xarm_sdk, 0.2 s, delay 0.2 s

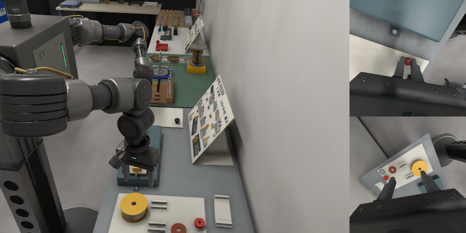R 485 -301 1113, 0 0 -100, -97 24 0, 66. L 350 348 872, 0 0 -100, -98 -18 0, 17. Camera 613 -855 1705, -5 84 -54, 100 8 4
right.set_servo_cartesian([485.3, -300.8, 1112.8, 179.9, 0.0, -104.2])
right.set_gripper_position(512)
left.set_servo_cartesian([349.9, 348.1, 872.5, 179.8, -0.1, -79.7])
left.set_gripper_position(130)

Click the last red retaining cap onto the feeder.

right.set_servo_cartesian([485.2, -300.8, 1112.8, 179.9, 0.0, -104.3])
left.set_servo_cartesian([349.6, 349.2, 893.0, 179.8, -0.1, -79.7])
left.set_gripper_position(0)
